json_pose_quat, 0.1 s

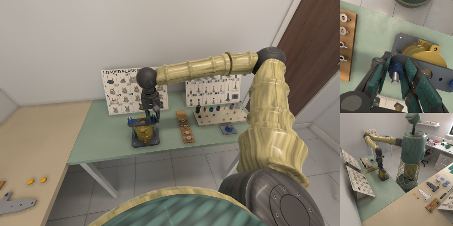R 571 -243 946, 1 -3 -100, 43 90 -2, 29. Base. Head -33 44. Camera 119 -46 1449, 60 -40 -70, -55 -83 0
{"arm": {"position": [0.571, -0.243, 0.946], "rotation": [0.008, 0.218, 0.976, -0.013], "gripper": 0.029}, "base": [0.000, 0.000, 0.000], "head": [-0.584, 0.768]}

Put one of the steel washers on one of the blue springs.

{"arm": {"position": [0.571, -0.243, 0.961]}, "head": [-0.581, 0.768]}
